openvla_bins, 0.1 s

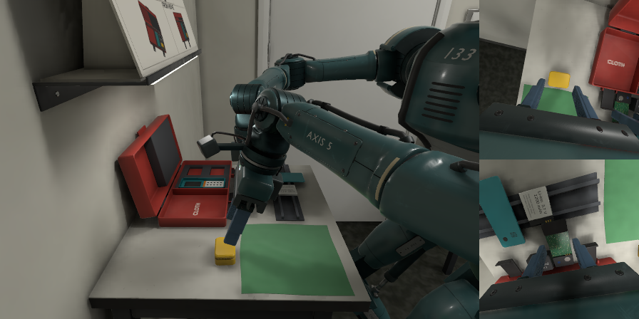R 33 66 686, 7 91 42, -2 42 -91, 51. L -12 111 501, -33 85 40, 2 -42 91, 54. Base. Camera 378, -1 -91 -42

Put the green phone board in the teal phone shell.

128 129 129 128 128 128 110 128 128 128 128 128 128 126 128 128 128
